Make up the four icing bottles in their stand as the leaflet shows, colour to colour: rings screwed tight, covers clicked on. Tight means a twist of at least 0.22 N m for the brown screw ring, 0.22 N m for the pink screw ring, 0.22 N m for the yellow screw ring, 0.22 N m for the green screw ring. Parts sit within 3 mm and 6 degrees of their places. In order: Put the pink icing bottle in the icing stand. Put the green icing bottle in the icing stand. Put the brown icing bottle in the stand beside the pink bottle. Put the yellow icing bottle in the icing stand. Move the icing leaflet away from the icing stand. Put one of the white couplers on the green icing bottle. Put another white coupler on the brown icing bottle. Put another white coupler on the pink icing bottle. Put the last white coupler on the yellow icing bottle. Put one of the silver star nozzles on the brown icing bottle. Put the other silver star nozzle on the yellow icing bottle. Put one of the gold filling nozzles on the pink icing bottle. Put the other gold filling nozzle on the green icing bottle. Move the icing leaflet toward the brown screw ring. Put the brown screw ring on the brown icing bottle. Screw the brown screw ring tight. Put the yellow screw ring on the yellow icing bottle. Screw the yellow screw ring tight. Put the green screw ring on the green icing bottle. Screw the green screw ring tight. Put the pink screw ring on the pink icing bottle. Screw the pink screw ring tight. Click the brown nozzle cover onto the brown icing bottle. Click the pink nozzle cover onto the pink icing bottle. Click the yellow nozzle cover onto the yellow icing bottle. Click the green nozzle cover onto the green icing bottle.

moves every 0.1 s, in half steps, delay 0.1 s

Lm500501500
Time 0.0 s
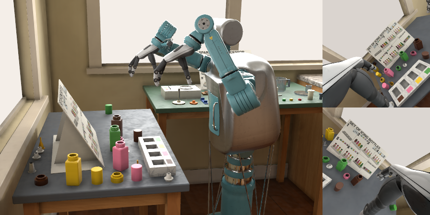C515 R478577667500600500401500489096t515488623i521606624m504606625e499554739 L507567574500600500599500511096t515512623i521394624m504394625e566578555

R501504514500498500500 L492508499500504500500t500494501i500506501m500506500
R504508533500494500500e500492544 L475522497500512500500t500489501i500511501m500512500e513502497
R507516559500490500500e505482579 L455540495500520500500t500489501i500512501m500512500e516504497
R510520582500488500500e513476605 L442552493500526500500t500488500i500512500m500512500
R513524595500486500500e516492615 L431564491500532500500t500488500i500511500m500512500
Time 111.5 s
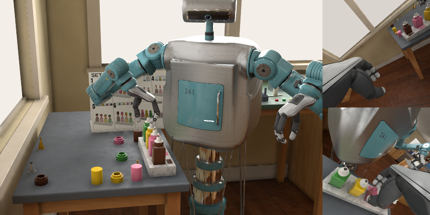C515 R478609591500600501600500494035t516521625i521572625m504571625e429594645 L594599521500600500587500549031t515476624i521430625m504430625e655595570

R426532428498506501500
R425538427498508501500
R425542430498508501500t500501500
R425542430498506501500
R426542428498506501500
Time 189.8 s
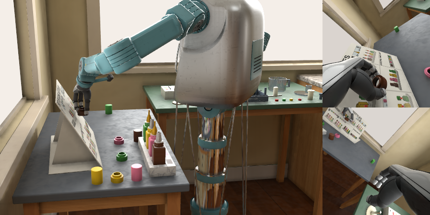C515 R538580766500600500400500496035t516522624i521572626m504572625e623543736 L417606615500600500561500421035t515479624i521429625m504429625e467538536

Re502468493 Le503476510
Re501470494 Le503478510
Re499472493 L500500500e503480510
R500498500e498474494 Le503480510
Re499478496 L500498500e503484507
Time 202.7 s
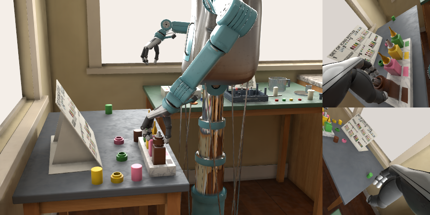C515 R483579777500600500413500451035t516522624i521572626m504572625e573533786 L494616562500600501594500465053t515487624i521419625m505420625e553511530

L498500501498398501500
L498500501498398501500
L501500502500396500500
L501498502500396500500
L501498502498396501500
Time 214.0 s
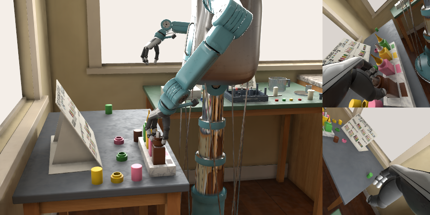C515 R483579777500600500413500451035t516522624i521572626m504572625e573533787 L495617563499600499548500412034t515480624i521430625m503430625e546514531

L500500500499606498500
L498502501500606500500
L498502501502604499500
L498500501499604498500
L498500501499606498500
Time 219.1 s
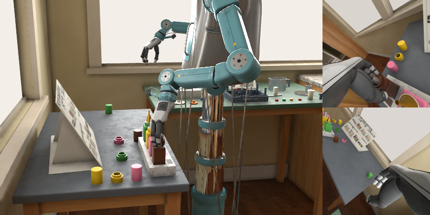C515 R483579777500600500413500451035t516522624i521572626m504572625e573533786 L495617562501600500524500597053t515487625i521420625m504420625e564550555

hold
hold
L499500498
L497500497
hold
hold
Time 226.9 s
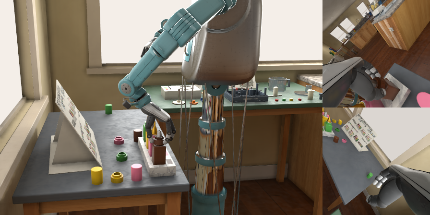C515 R483579777500600500413500451035t516522624i521572626m504572625e573533787 L495617562499600500400499507036t514480624i522432625m505425626e512518543

L500488503500502500500t499507500i500489500m500493500
L498470501t500510500i499484500m499492500
L499458498500498500500i499489500m499496499
L499456498500496500500t501503500i499496500
L500462500500486500500t501500500
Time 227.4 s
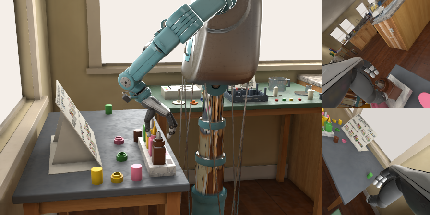C515 R483579777500600500413500451035t516522624i521572626m504572625e573533787 L495610562499600500400499507056t514489624i521418625m504418625e515514541

L497470500500470500500t501499500
L493476495499456498500
L485478494500444500500
L480482491500438500500
L474488487502434499500
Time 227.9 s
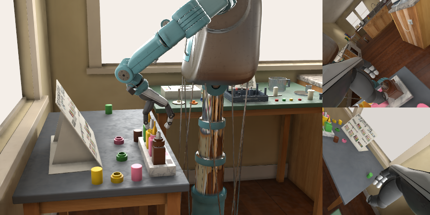C515 R483579777500600500413500451035t516522624i521572626m504572625e573533787 L492603561499600499406499465055t515488624i521418625m504418625e519511537

L470496485502434499500
L470502485500434500500
L470504485500434500500
L472506484500434500500e512496496
L470510485500434503500e509496495
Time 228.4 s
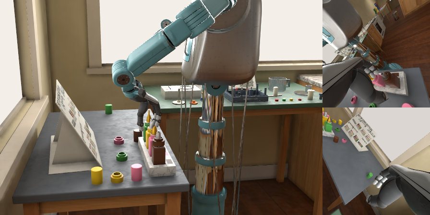C515 R483579777500600500413500451035t516522624i521572626m504572625e573533787 L484603557501600500445500416055t515488624i521418625m504418625e522511536

L470512485500434503500
L473514486500434500500
L473514486500434500500
L473514486500434500500
L473514486501434502500
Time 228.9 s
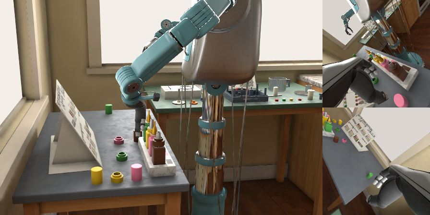C515 R483579777500600500413500451035t516522624i521572626m504572625e573533786 L476607553501600500505500400055t515488624i521418625m504418625e526512535

L474516487500434503500
L474516487498434501500
L473518489500434500500
L474520490501434502500
L477520490498434501500
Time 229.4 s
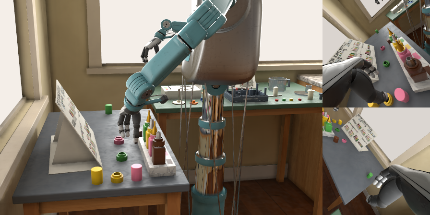C515 R483579777500600500413500451035t516522624i521572626m504572625e573533786 L469612549501600500567500426055t515488624i521418625m504418625e530512534

L478522489498434501500
L480522491500436500500
L478524492501436502500
L478526492500434503500
L482528491498434501500
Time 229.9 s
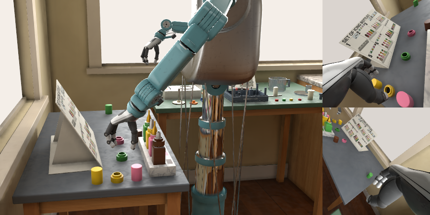C515 R483579777500600500413500451035t516522624i521572626m504572625e573533786 L463619547500600501598500479055t515488624i521418625m504418625e530514534

L484526493498434501500
L485528491497434500500
L488530494499434498500
L489532496500434500500
L492532496498434501500
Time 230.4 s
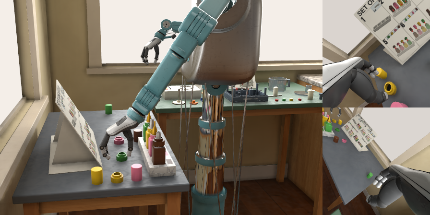C515 R483579777500600500413500451035t516522625i521572626m504572625e573532787 L459627545500600501591499540055t515488624i521418625m504418625e522519538

L493532498497434500500
L496532498499436498500
L497532500500440500500
L497528500498450501500
L498524501497464500500
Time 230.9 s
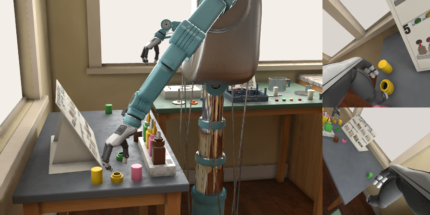C515 R483579777500600500413500451035t516522624i521572626m504572625e573532787 L459634544500600501560499580055t515488624i521418625m504418625e515529547

L498518501497478500500
L500510500500490500500
hold
hold
hold
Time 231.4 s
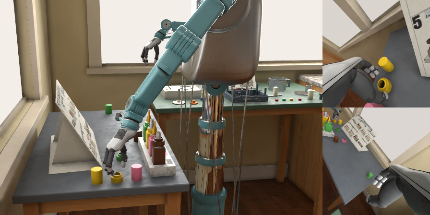C515 R483579777500600500413500451035t516522625i521572626m504572625e573532787 L459637544500600500552500586055t515488624i521418625m504418625e514532549

L498514494498500501500
L498528491498498501500
L498532494
L500526497
L500514500
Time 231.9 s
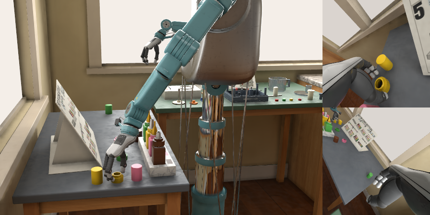C515 R483579777500600500413500451035t516522624i521572626m504572625e573533786 L458643543500600500551500586055t515488624i521418625m504418625e513536553

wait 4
L502500499
hold
hold
hold
L500502500t500495500i500505500m500504500
L500504500
L498506501t500495500i500505500m500505500
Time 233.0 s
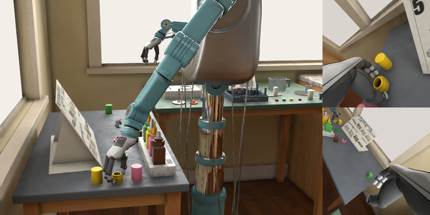C515 R483579777500600500413500451035t516522624i521572626m504572625e573532787 L459644543500600500551501586051t515486624i521421625m504420625e513537554

Lt500496500i500505500m500504500
L498504501t500496500i500505500m500504500
Lt500496500i500505500m500504500
Lt500496500i500505500m500504500
Lt500501500i500499500m500504500
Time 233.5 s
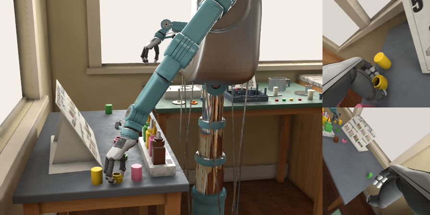C515 R483579777500600500413500451035t516522624i521572626m504572625e573532787 L458645543500600500551501586039t515481625i521427625m504427625e513538555

L500502500i500499500m500504501
Lt500499500i500501500m500499501
Lt501487498i500508499m500501499
L500496500t502481496i500511498m500503498
L501478502t501486497i500509498e496480485
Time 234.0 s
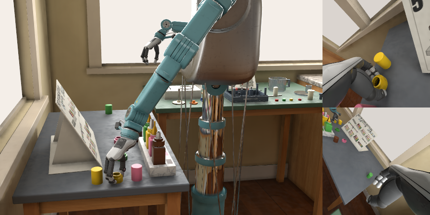C515 R483579777500600500413500451035t516522624i521572626m504572625e573533787 L458645543500600500551501586036t515480624i521428626m504429625e513538555

L501458504t501485497i499511498m500504499
L506442513t501483496i499513497m500505498
L513432526t502480495i499515496m500506498
L519430539t503477494i499516496m500507498
L524434552t503475493i499518495
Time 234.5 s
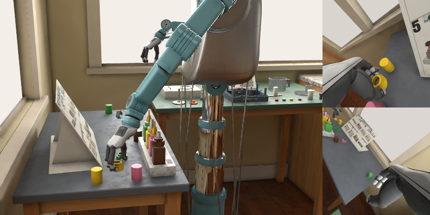C515 R483579777500600500413500451035t516522624i521572626m504572625e573532786 L461629549499600499551501586035t515479624i521428625m504430625e516527545

L531440567t503474493i499519495m501508498
L539442577e503480487
L541448583500498497500
L542452584
L544454586
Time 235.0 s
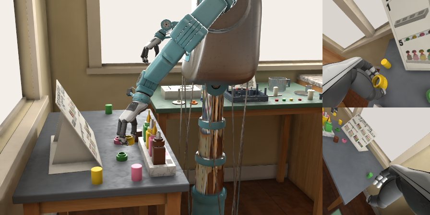C515 R483579777500600500413500451035t516522624i521572626m504572625e573533787 L470615566500600499550501586034t514479624i521429625m504430625e517523542

L546456586
L545458587e476516522
L542462587e470520530
L538470582e469528535
L536484573e472532538
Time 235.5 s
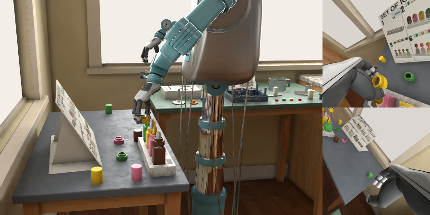C515 R483579777500600500413500451035t516522624i521572626m504572625e573533787 L481603589500600500550501586034t514479624i521429625m504430625e511528549

L527502555
L519516539
L511532520
L503540507
L501536502
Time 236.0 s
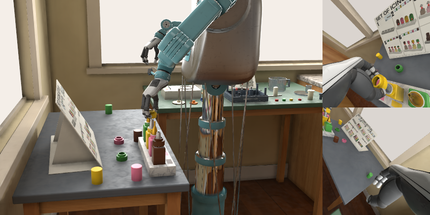C515 R483579777500600500413500451035t516522624i521572626m504572625e573532787 L487607600500600499550500586034t514479624i521429625m504430625e508535556

L500526500
hold
L500504500
hold
hold
Lt504473492m500507498
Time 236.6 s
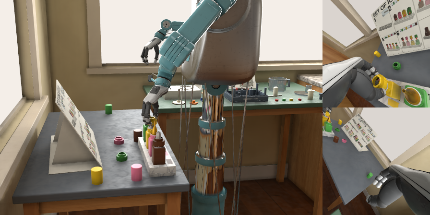C515 R483579777500600500413500451035t516522624i521572626m504572625e573532786 L487611601500600499550500586034t514479624i521429625m504430625e509537557

L502502499
L503504497
L503506497
L502508499
L500510500
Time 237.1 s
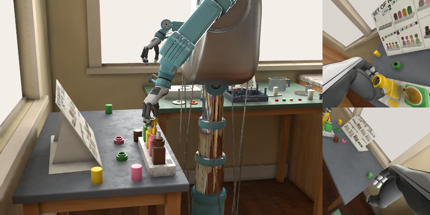C515 R483579777500600500413500451035t516522624i521572626m504572625e573532786 L488613600500600499550500586034t515478624i521428625m504430625e509537557

L500510500
L501508502
L501508502
L500508500
L500510500
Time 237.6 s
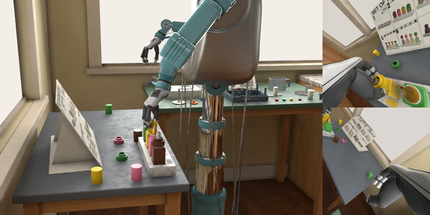C515 R483579777500600500413500451035t516522624i521572626m504572625e573532786 L488615600500600499550500586034t515478624i521428625m504430625e510538558

L500510500
L500508500
hold
hold
L499502498501512502500e495490494
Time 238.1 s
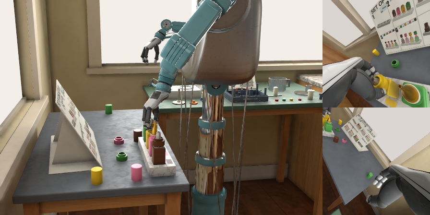C515 R483579777500600500413500451035t516522624i521572626m504572625e573532787 L488616600500600499550500586034t515478624i521428625m504430625e510539558

L499502498501526502500
L499502498502546499500
L499502498500564500500
L500502500500586500500e512456457
L500502500500602500500
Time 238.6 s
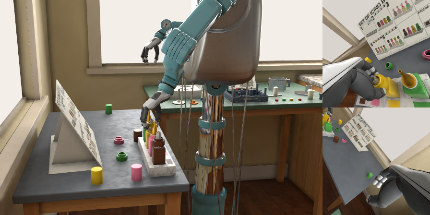C515 R483579777500600500413499451035t516522624i521572626m504572625e573533787 L487616600500600500585500553034t516478624i521428625m504430625e511531551

L498502501502608499500t502474492m500506498
L500502500502610499500e553448444
L500504500501612502500
L502504499501612502500e535456467
L499502498500610500500
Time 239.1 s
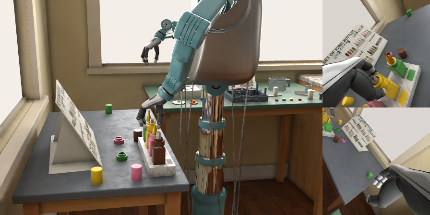C515 R483579777500600500413499451035t516522624i521572626m504572625e573533787 L487617601500600500590500456034t515478624i521428625m504430625e521518539

L498502501500610500500
L500502503501610502500
L498502501500610500500
L498502501500612500500e427482541
L500502503500612500500t501474493e448504537
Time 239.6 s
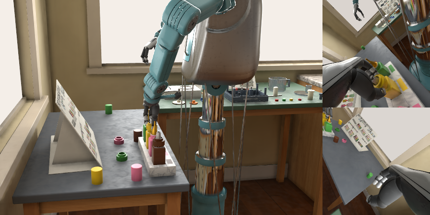C515 R483579777500600500413500451035t516522624i521572626m504572625e573533787 L487617601499600501509501400034t515478624i521428625m504430625e508509544

L503502500499610498500e464526535
L502502499497610500500e469540538
L502504499497610500500
L501504502498610501500
L501502502500612500500e446514564
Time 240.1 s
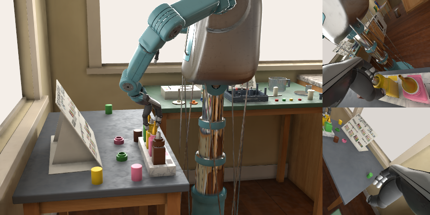C515 R483579777500600500413500451035t516522624i521572626m504572625e573532787 L488617601499600501420500440034t515479624i521428625m504430625e497515555

L501502502500612500500e457520561
L500504500498610501500
L500502500498610501500e468514556
L500502500498610501500
L500502500498608501500e483514539
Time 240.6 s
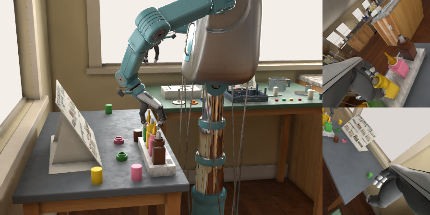C515 R483579777500600500413500451035t516522624i521572626m504572625e573532787 L488617601500600501407500537034t514478624i521428625m504430625e487518570

L500502500498590501500
L501502502500564500500e495510517
L500502500500536500500
hold
L501502502
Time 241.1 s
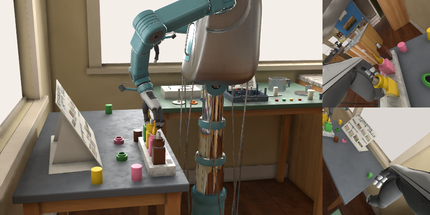C515 R483579777500600500413500451035t516522624i521572626m504572625e573533787 L488617600500600500436500577034t514478624i521428625m504430625e486520574

hold
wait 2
Le492490509
Le480476524
Le477470529
Lt501476494i500517495m501505499e478472533
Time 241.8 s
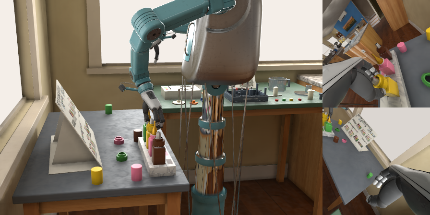C515 R483579777500600500413500451035t516522624i521572626m504572625e573533787 L488617601500600500436500577034t515478624i521428625m504430625e483516577

Lt500489498i500508498m500502500
L500502500500498500500t500501500i499500500m499500500
L500502500500496500500i499499500m500499500e505508493
L500502500500496500500t500501500i500498500m500498500e508512488
L500502500500488500500t500501500i500498500m500498500e512516480
